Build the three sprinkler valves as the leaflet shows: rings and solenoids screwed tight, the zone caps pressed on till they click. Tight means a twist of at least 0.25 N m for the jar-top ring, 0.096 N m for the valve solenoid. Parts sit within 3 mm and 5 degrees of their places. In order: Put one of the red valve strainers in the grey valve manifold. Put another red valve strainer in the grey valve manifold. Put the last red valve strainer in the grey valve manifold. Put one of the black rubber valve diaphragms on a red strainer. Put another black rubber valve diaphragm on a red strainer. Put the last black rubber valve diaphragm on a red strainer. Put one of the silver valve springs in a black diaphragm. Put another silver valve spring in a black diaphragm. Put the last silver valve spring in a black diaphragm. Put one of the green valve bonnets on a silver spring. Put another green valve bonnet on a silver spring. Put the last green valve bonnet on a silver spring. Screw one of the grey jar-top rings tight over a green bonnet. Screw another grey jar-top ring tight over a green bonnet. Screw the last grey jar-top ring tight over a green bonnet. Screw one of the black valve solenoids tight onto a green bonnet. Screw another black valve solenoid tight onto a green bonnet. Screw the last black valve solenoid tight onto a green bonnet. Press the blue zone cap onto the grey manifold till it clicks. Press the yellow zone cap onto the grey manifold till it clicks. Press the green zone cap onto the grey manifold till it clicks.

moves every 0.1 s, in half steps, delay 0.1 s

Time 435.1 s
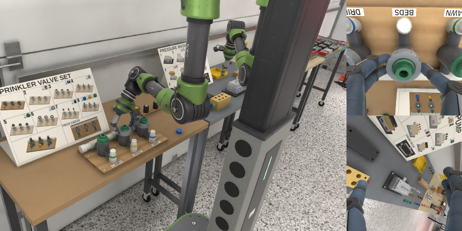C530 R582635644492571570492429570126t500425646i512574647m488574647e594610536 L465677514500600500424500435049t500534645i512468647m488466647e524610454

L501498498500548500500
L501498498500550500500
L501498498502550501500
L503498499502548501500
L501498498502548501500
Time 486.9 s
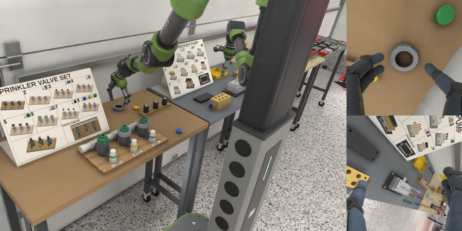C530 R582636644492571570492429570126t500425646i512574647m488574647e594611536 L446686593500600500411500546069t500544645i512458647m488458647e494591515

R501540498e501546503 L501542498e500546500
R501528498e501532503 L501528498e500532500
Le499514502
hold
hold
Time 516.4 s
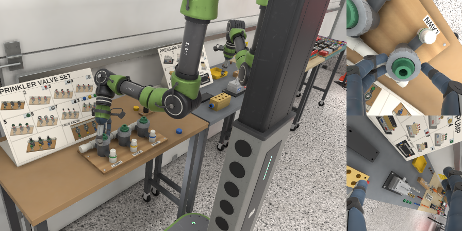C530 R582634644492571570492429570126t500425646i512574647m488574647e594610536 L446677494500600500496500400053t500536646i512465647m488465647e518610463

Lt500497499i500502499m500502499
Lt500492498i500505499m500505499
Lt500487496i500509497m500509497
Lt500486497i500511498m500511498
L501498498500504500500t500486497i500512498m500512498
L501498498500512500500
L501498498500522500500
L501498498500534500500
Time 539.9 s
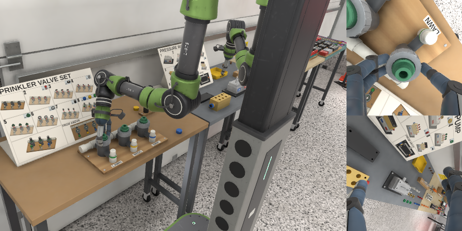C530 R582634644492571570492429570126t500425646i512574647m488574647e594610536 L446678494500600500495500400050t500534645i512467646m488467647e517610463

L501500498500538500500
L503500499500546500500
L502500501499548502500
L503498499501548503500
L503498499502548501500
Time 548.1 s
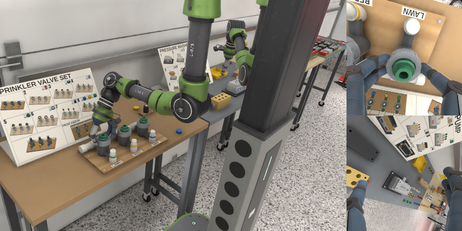C530 R582634644492571570492429570126t500425646i512574647m488574647e594610536 L446678494500600500437500423050t500534645i512468647m488467647e526609457

L502500501499548502500
L502500501500550500500
L503500499500550500500
L503500499502548501500
L503500499502548501500
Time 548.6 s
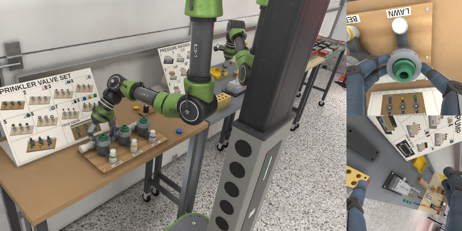C530 R582634644492571570492429570126t500425646i512574647m488574647e594610536 L446678494500600500414500449050t500534645i512468647m488467647e530609453

L503500499502548501500
L503500499500548500500
L503500499500548500500
L503500499500548500500
L503500499500548500500
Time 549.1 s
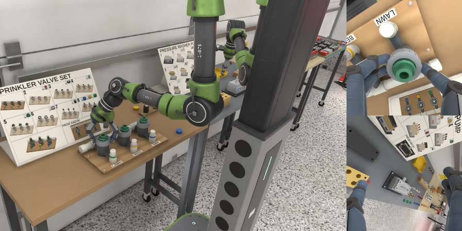C530 R582634644492571570492429570126t500425646i512574647m488574647e594610536 L446678494500600500403500477050t500534645i512468647m488467647e534608452

L503500499500550500500
L503500499502550501500
L503500499502548501500
L504500498502544501500
L504498498500536500500
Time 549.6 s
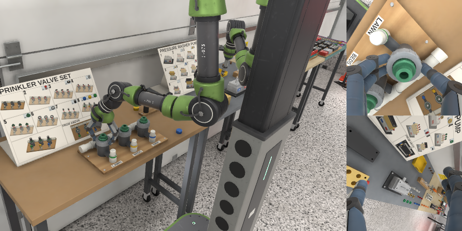C530 R582634644492571570492429570126t500425646i512574647m488574647e594610536 L446678494500600500401500512049t500534645i512468647m488467647e538607451

L503498499500526500500
hold
hold
hold
hold
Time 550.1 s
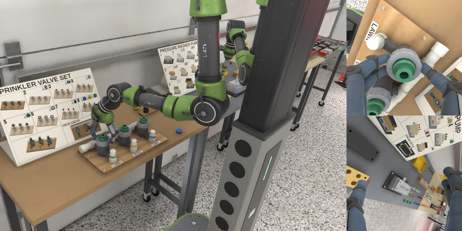C530 R582634644492571570492429570126t500425646i512574647m488574647e594610536 L446678494500600500403500526049t500534645i512468647m488467647e539607452

hold
Lt500493499i500505499m500506499
Lt500501500i500501500m500501500
Lt500501500i500498500m500498500
Lt500502500i500497500m500497500
L503500499t500503500i500496500m500496500
Lt500507500i500491500m500492500
Lt500507500
Lt500504500
Li500498500
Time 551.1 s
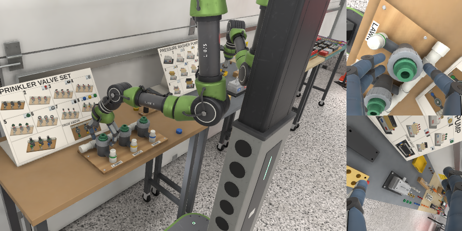C530 R582634644492571570492429570126t500425646i512574647m488574647e594610536 L447678494500600500403500526067t500543645i512459647m488459647e539607451

hold
L501498498500492500500
L501498498500478500500
L501500498500454500500
L501500498500428500500
L500500500500404500500
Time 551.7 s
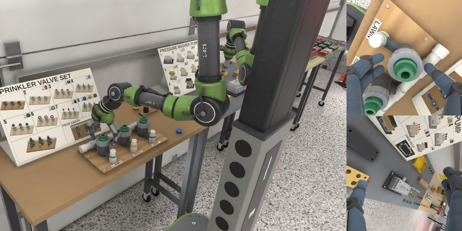C530 R582634644492571570492429570126t500425646i512574647m488574647e594610536 L447678494500600500401500511068t500543645i512458647m488458647e538607451

L500498500500384500500
L497498501499372502500
L498498499499368502500
L498498499499368502500
L498498499497372501500
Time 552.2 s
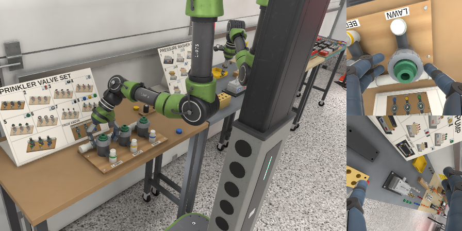C530 R582634644492571570492429570126t500425646i512574647m488574647e594610536 L447678494500600501419501441068t500543645i512458647m488458647e530609454

L500498500497386501500
L500498500498406499500
L501498498498428499500
L501498498499448497500
L502498497501468498500
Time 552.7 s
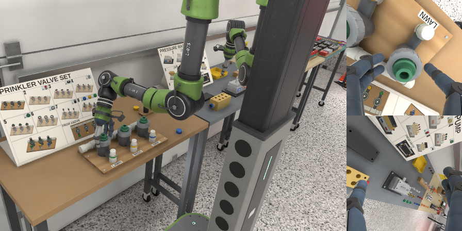C530 R582634644492571570492429570126t500425646i512574647m488574647e594610536 L447678494499600500486500401068t500543645i512458647m488458647e518610462

L501498498501484498500
hold
L503500499500498500500
hold
hold
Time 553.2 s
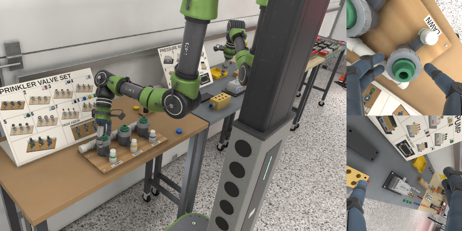C530 R582634644492571570492429570126t500425646i512574647m488574647e594610536 L447678494500600500496500400068t500543645i512458647m488458647e517610463

Lt500496500i500504500m500504500
L501498498t500488500i500512500m500512500
Lt500488500i500512500m500512500
Lt500488500i500512500m500512500
Lt500499500i500504500m500501500
Lt500495499i500504499m500504499
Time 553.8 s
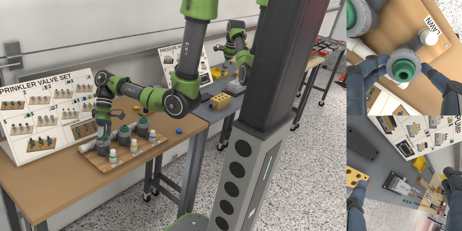C530 R582634644492571570492429570126t500425646i512574647m488574647e594610536 L447678494500600500496500400051t500535646i512467647m488467647e517610463

Lt500489497i500507498m500508498
Lt500485496i500510497m500511497
L501500498500502500500i500510498
L501498498500508500500i500511498m500511498
L501498498500516500500
L501498498500528500500
L501498498500538500500
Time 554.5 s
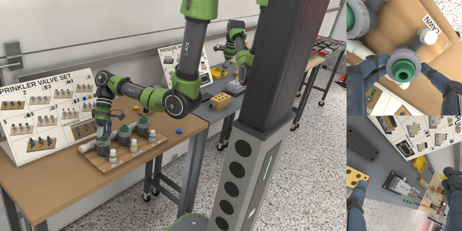C530 R582634644492571570492429570126t500425646i512574647m488574647e594610536 L447678494500600500491500400050t500534645i512468646m488467647e518610462

L500498500500546500500
L500498500500548500500
L500498500499548502500
L500500500499548502500
L500498500499548502500
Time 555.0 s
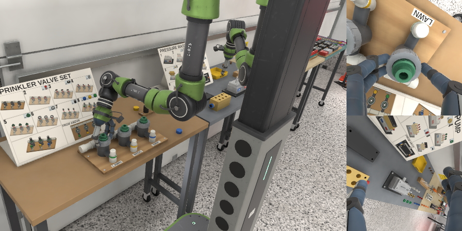C530 R582634644492571570492429570126t500425646i512574647m488574647e594610536 L447678494500600500461500408050t500534645i512468646m488467647e521610460

L501498498500550500500
L501500498502550501500
L503500499502548501500
L503500499502548501500
L502500501500548500500
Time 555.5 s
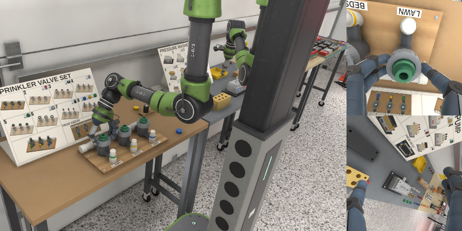C530 R582634644492571570492429570126t500425646i512574647m488574647e594610536 L447678494500600500432500427050t500535645i512468646m488467647e526609456

L502500501499548502500
L502500501499548502500
L502500501500550500500
L503500499502550501500
L503500499502548501500
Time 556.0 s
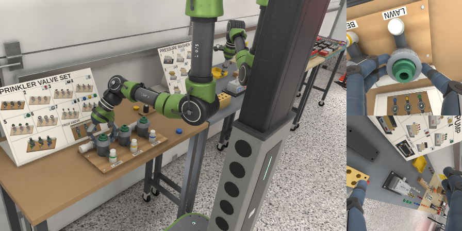C530 R582634644492571570492429570126t500425646i512574647m488574647e594610536 L446678494500600500411500455050t500535645i512468646m488468647e531609453

L503500499502548501500
L502500501500548500500
L502500501500548500500
L503500499500548500500
L504500500502548501500
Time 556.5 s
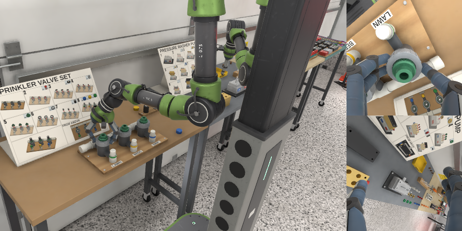C530 R582634644492571570492429570126t500425646i512574647m488574647e594610536 L446678494500600500400500491050t500535645i512468646m488468647e536608451

L503500499502550501500
L503502499502548501500
L503502499500542500500
L503500499500532500500
L504500500500520500500
